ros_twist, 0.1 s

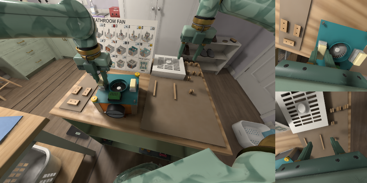R 508 -369 1034, 0 0 -100, -49 -87 0, 60. L 509 41 987, 0 0 -100, -34 -94 0, 23. Base. Head -17 50. Camera 184 -22 1265, 61 -19 -77, -29 -96 0

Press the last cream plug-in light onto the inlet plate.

right_twist: {linear: {x: 0.000, y: 0.000, z: 0.000}, angular: {x: 0.00, y: 0.00, z: 0.00}}
right_gripper: {position: 0.060}
left_twist: {linear: {x: 0.000, y: 0.000, z: -0.017}, angular: {x: 0.00, y: 0.00, z: 0.00}}
left_gripper: {position: 0.000}
cmd_vel: {linear: {x: 0.000, y: 0.000}, angular: {z: 0.00}}
head: {pan: 0.00, tilt: 0.00}
